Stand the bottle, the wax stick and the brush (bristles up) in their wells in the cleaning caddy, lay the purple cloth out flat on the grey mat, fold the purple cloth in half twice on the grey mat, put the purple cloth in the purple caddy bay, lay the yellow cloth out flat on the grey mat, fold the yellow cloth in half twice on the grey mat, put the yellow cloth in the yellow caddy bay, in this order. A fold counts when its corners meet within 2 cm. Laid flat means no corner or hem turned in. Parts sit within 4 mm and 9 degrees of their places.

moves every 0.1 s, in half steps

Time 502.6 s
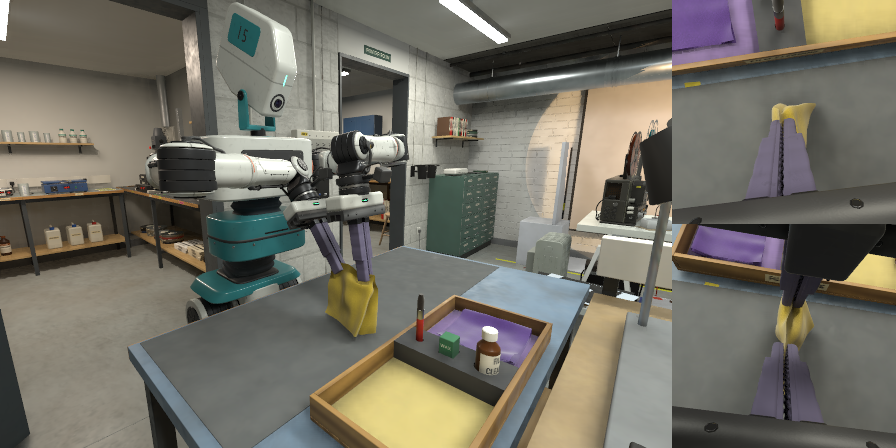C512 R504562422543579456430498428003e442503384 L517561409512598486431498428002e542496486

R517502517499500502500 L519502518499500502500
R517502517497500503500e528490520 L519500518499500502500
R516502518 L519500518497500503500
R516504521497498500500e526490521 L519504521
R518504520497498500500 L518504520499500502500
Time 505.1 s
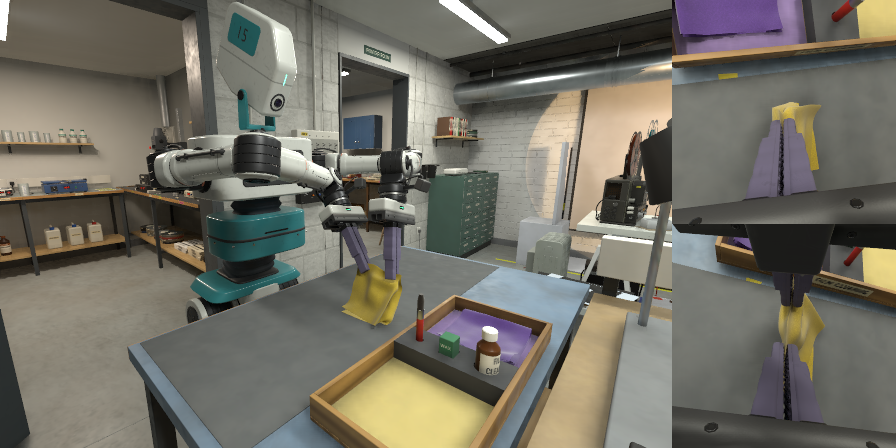C512 R520568439536578449431485429003e465500406 L533568425495595469433474430002e559505516

R511508509496500502500 L510508510486502514500
R510508510496500502500 L511508509486500514500
R510510510497500503500 L509508508487500513500
R509510508497500503500 L508508509487500513500
R509510508 L510510510487500513500
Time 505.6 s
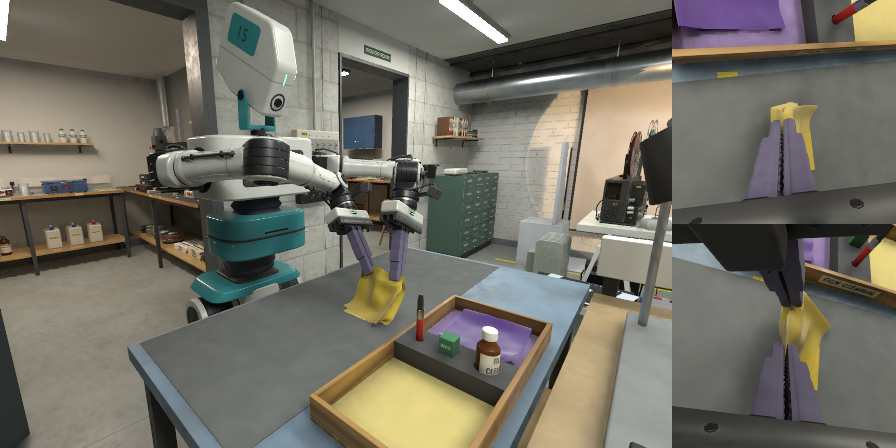C512 R523571441534577446432481430003e468501411 L535570428483589457438457435002e562511530

R510510510499500502500 L510512510488500511500
R510512510497500503500 L509512508490500510500
R508512509 L509512508490500510500
R507510511499498502500 L510512510491500511500
R510510510499498502500 L510512510491500511500e498510532
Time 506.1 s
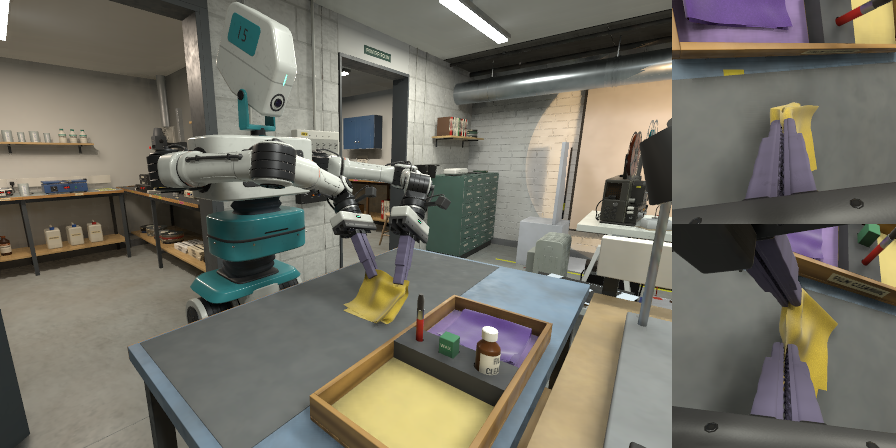C512 R525574443532577445432478430003e470503416 L538573430475583450442446439002e561517539

R510512510497500503500 L508512509490500510500
R508512509 L508510509490500510500
R506510508497500500500 L508508506492500506500
R505506504 L505506504495500503500
L503504503497500503500
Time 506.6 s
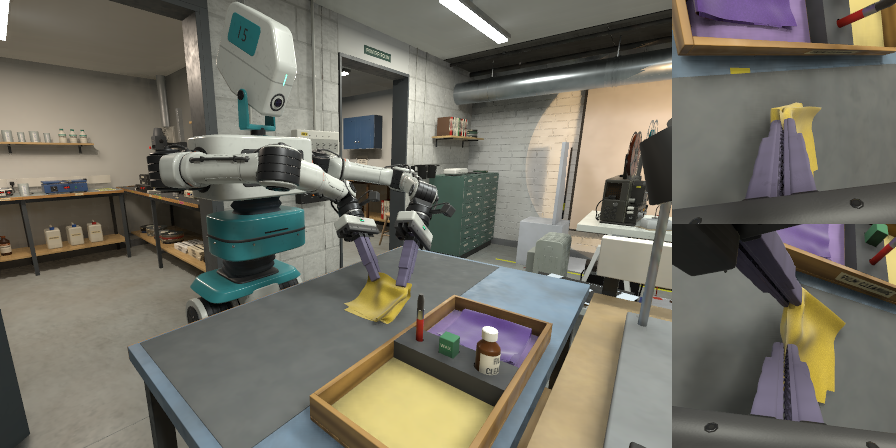C512 R527576446531576443432476430003e472505420 L540576432469576443446437444002e560519546

R502502501 L502502501
hold
R500500500
hold
R500500500500500500527
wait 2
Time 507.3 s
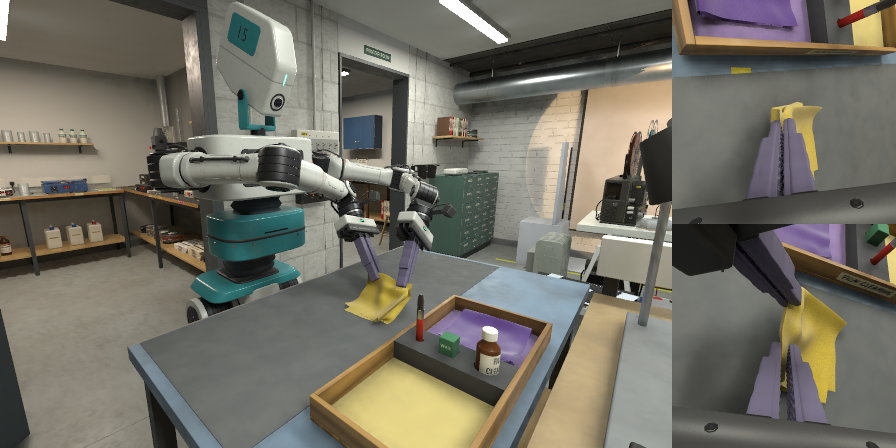C512 R528577446531576443432476430018e472505420 L540576432469576443447436444002e560520546

hold
hold
R500498500
R497496500
R494490501
R494484501
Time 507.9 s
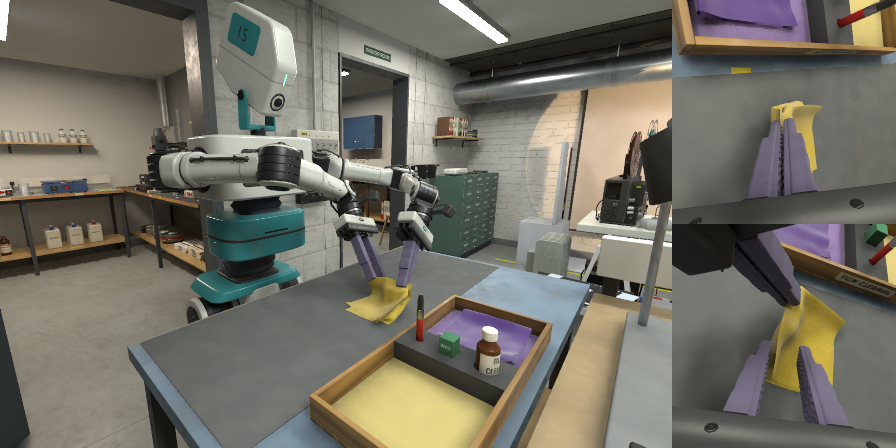C512 R527576446531576443432476430030e472504420 L540576432469576443447436444002e560520546

R490480502
R487478503
R487478500500498500500 L500498500
R485478496501494498500 L499496502500498497500
R486480489502486494500 L499494502499498494500
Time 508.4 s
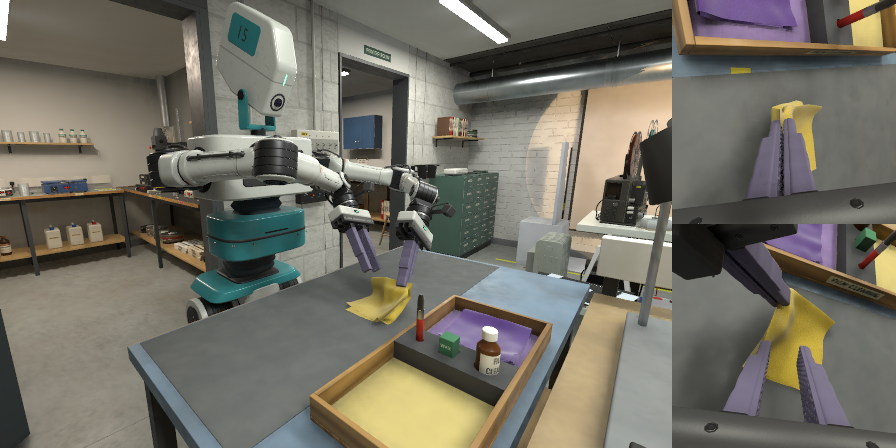C512 R524570446533576445434477429030e471501417 L540576432470576443447437444002e560519546

R485484483502480491500 L502490501501498493500
R485486480505478491500 L500488500502496491500
R485486477506476489500 L500486500500494490500
R483486476504472488500 L499486502500496490500
R483486476504472488500 L499486502500496490500
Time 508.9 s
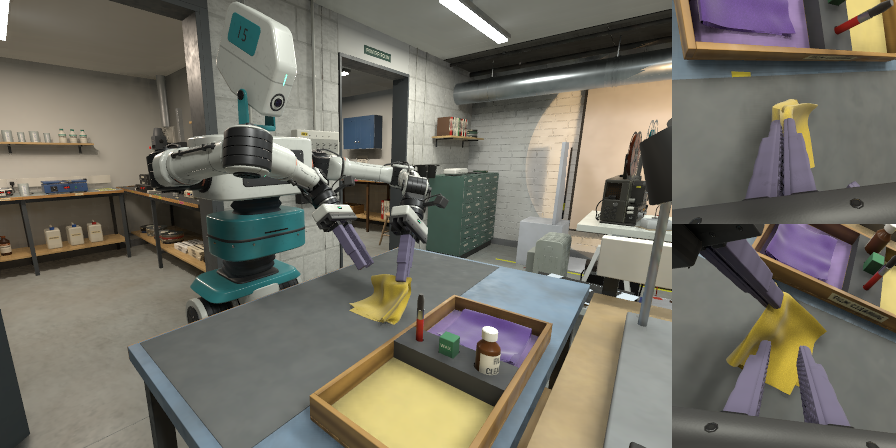C512 R520566441550574456448485416030e460496400 L540573433478578442444441442002e561517547

R482486478504474488500 L500486503500496490500
R481486476504474488500 L499486504502496491500
R481486476504472488500 L499486502503496490500
R481486476504472488500e410492442 L498488499502496488500
R479486478504474488500 L497488500500496490500
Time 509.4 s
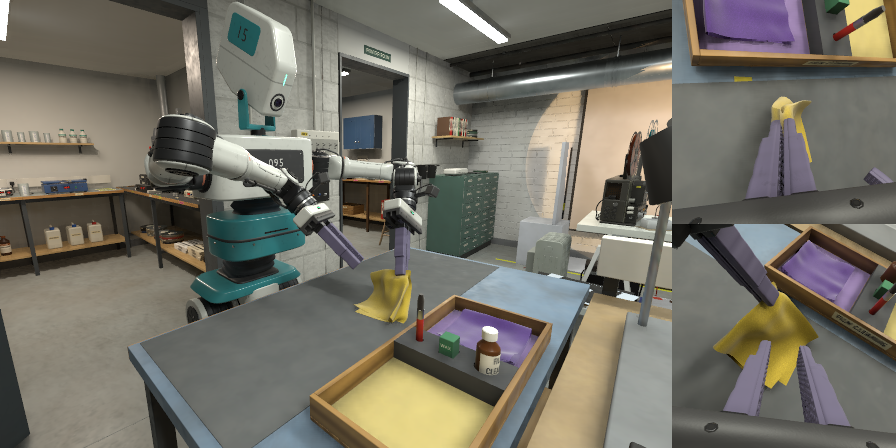C512 R514561434570568477473495404030e439494383 L539569433489581443440448439002e561514546

R480484481506474487500 L499486502500496490500
R481486479507474488500 L497486500502496488500
R482492475506472489500 L494484495503496487500e504482483
R484496472506472487500 L492480494504496485500
R486498470505474484500 L489478494503498484500
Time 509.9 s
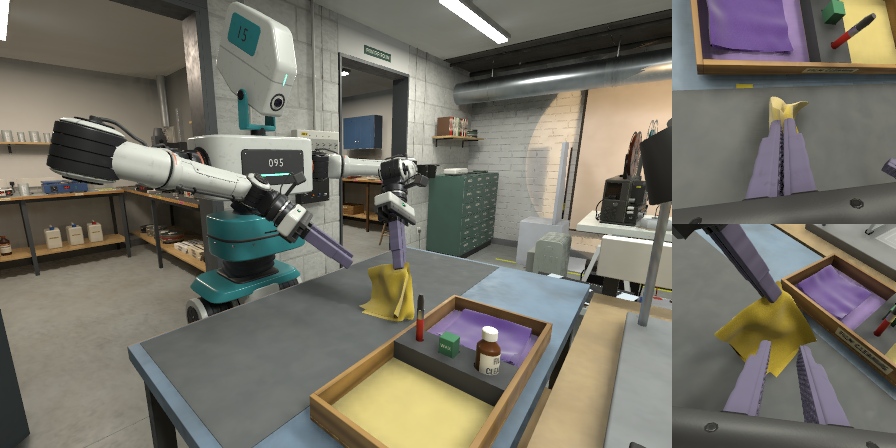C512 R509558428580559500499502400030e407497373 L538564433501583444437457435002e562510542

R484502469504474485500 L487478494504498483500
R484504466506474487500 L487478494504496483500
R484504466507474485500 L488480493504496483500
R484504469507474485500 L488480493504498483500
R484504469507474485500 L488476493505498481500
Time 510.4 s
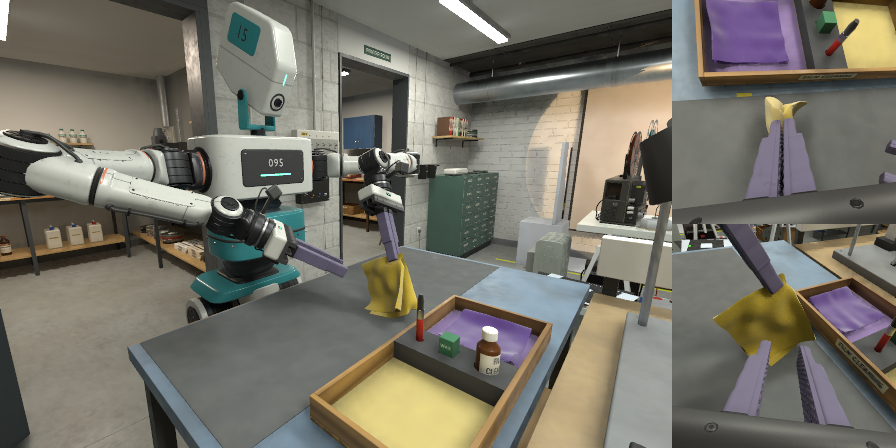C512 R504559418585547524524505403030e382500375 L535558431516583447433470432002e562506532

R485502467505474484500 L486476491505498481500
R485502467505474484500 L486478491504498483500
R484502469507474485500 L485478493504498483500
R484504469506474487500 L485478493504496483500
R483506471504474485500 L486478491502496481500
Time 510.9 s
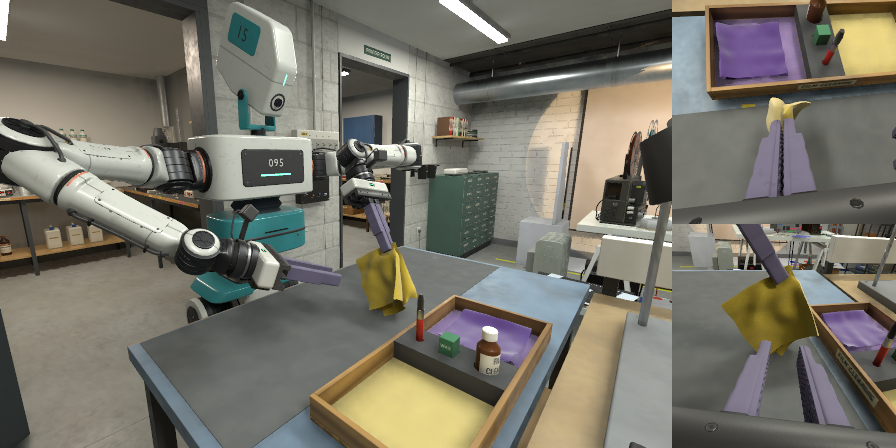C512 R500560409582532547548505412030e381496375 L531551429532581451430484430002e560499519

R481506469507474485500 L486478491505498481500
R480504471507474485500 L486476491505498481500
R482502475506476487500 L488478493503498484500
R485500480503480490500 L490482497503498487500
R490500484502486491500 L493486497502498491500
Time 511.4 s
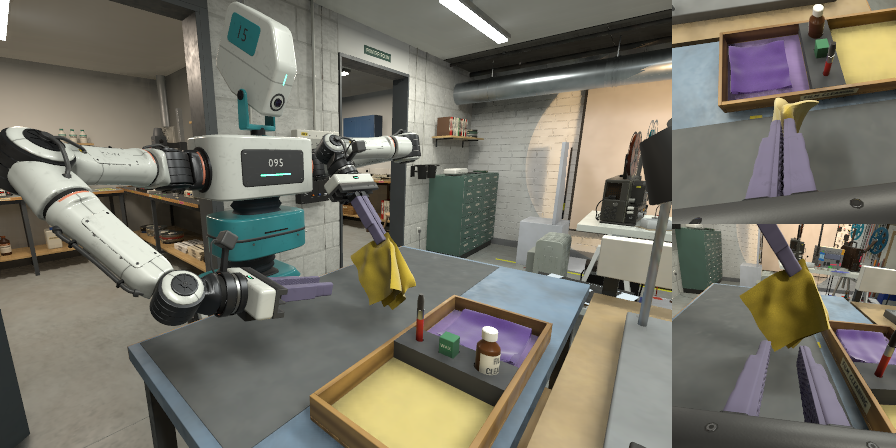C512 R494561401573520566567502426030e389501373 L527546427545576454431498428002e555493506

R493500489502492494500 L495490496501500496500
hold
hold
hold
hold
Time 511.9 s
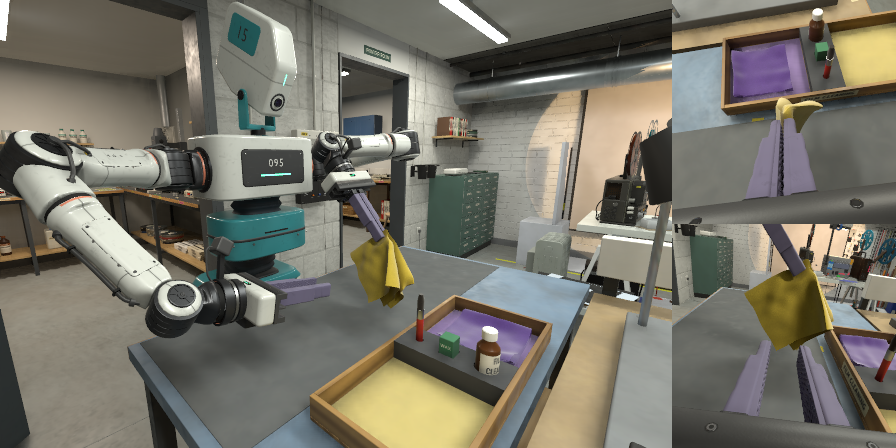C512 R494561400571517569570500428030e391502373 L527544426547576454431500428002e554492505

hold
hold
hold
hold
hold
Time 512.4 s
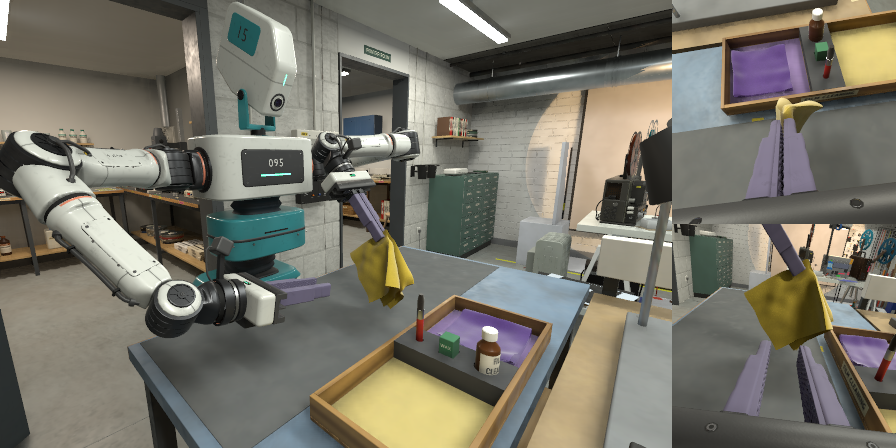C512 R494561400571517569570500428030e391502373 L527544426547576454431500428002e554492505

hold
hold
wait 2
R506500499498500499515
R511500499495500496500
R523498500491502495500
